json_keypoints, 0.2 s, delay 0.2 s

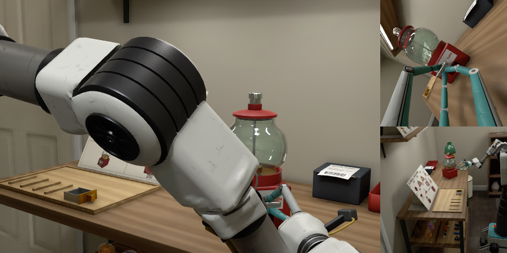R 548 -472 73, 63 77 -1, 1 -1 -100, 6, tips 0 -14 199, 4 6 197, -4 6 197. Base. Camera -169 -898 359, 74 65 -15, 66 -75 0
{"arm": {"points": [472.3, -564.6, 73.7, 548.3, -471.7, 86.1, 548.5, -472.0, 59.9], "thumb": [0.0, -13.6, 198.5], "index": [4.4, 6.0, 196.9], "middle": [-4.4, 6.0, 197.0]}, "base": [0.0, 0.0, 0.000]}

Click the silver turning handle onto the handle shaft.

{"arm": {"points": [479.5, -562.4, 65.2, 556.0, -469.9, 74.5, 556.2, -470.2, 54.6], "thumb": [0.0, 2.0, 192.5], "index": [-7.4, -4.5, 191.0], "middle": [7.4, -4.4, 191.0]}, "base": [0.2, 0.1, 0.000]}
